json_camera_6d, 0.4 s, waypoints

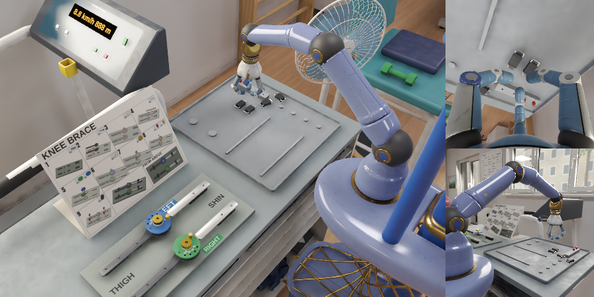R 96 -212 1663, -1 70 72, -76 -47 45, 24, tips 0 -20 133, 18 10 132, -17 10 132. Base. Camera 1138, 1 -69 -72
{"arm": {"position": [0.096, -0.212, 1.663], "rotation": [-0.649, 0.542, -0.534, -0.761, -0.472, 0.446], "gripper": 0.024, "thumb": [0.000, -0.020, 0.133], "index": [0.018, 0.010, 0.132], "middle": [-0.017, 0.010, 0.132]}, "base": [0.000, 0.000, 0.000]}

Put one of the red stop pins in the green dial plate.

{"arm": {"position": [0.096, -0.212, 1.663], "rotation": [-0.649, 0.543, -0.534, -0.761, -0.472, 0.445], "gripper": 0.024, "thumb": [0.000, -0.019, 0.133], "index": [0.018, 0.010, 0.132], "middle": [-0.017, 0.010, 0.132]}, "base": [-0.001, -0.039, 0.000]}
